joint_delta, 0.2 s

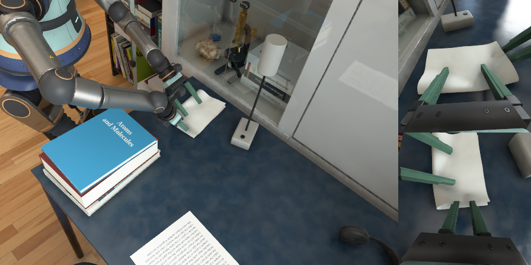R joints 82 57 -111 85 -79 31 -23, 542 -283 761, 40 36 -84, 68 -73 1, 25. L joints 48 -11 -68 53 12 -37 -144, 578 -183 760, 65 -49 -59, -60 -80 0, 80. Torso joints 290. Camera 494 -1076 1647, 9 65 -75, 99 -2 11

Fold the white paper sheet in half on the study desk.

R499500498500498502501501 L508501495488527516477500
